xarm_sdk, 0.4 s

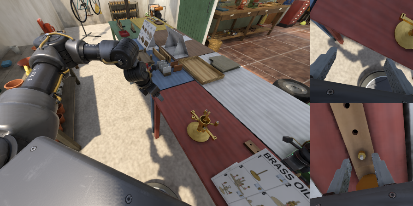R 487 -517 58, 0 0 -100, 67 -74 0, 38. L 543 181 274, 42 -25 -87, -51 -86 0, 84. Base. Camera 122 28 711, 62 24 -75, 36 -93 0
right.set_servo_cartesian([486.8, -516.9, 58.1, 179.9, 0.1, 42.0])
right.set_gripper_position(290)
left.set_servo_cartesian([543.2, 181.1, 273.6, -179.9, -29.3, -30.9])
left.set_gripper_position(648)
base.move(0.0, 0.0, 0.0)

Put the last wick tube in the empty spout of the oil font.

right.set_servo_cartesian([488.7, -516.7, 33.9, 180.0, 0.2, 42.0])
left.set_servo_cartesian([543.9, 181.3, 273.3, -180.0, -29.3, -30.9])
